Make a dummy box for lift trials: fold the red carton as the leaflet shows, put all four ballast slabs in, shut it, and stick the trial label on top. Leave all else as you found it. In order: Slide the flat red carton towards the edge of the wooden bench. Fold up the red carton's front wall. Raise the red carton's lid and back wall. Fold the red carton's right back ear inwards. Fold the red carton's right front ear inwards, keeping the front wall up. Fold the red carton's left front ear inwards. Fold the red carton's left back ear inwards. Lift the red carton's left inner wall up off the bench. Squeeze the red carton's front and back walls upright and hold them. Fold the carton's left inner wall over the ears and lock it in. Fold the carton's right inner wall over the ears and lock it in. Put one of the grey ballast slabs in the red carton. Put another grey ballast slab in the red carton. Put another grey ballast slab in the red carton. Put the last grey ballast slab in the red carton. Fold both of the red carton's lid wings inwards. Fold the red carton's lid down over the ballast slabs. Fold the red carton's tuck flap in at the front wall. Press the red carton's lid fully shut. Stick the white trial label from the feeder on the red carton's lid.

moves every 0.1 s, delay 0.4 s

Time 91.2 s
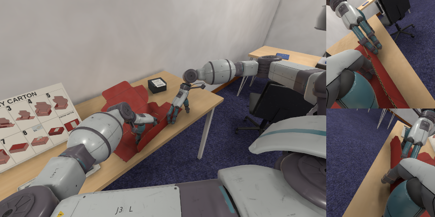C538 R526657429509599493426502433119t521486652i530630653m510645651e649587456 L476660394501600503429503429119t525514652i530370653m504367654e438582269

R499465510m494493501e506484502 Lt491480504m506507502
R499464509m494497500e504483502 Lm505507502
R500465508m500499501 Lt491480504m504508502
R500474507m504500501 Li499500500m504509502
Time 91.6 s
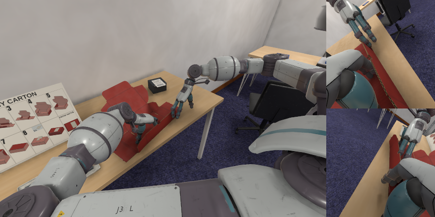C538 R532652437508599493425502434119t521486651i530630653m502636653e655584456 L477660394501600503430503429119t523515652i531369653m507366654e438582269

R499488505m507501501 Lt492479503i498500500
Rm508501500 Lm504510503
Lt493479504m503511503
Lt493478504
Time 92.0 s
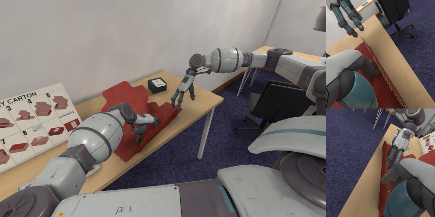C538 R533637440509599492423502436119t521486652i530630653m496629654e657578457 L477660394501600503429503430119t522515651i532371654m508366654e438582269

Lm503512503
Lt493477504m503513503
Lm502513503
Lt493476504m502514503
